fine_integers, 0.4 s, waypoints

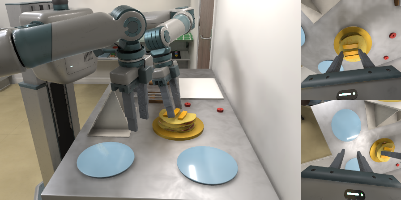R 600 -313 150, 0 11 -99, 0 99 11, 50. L 608 -72 74, 26 0 -97, -1 100 0, 61. Camera 913 -831 478, -43 81 -41, 89 46 -2
60008,-31341,14958,16,31339,1706,5006,60754,-7195,7424,-159,28776,21,6112

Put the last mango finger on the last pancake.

60007,-31364,14942,16,31340,1697,5006,60703,-7153,7013,-154,28771,10,5728
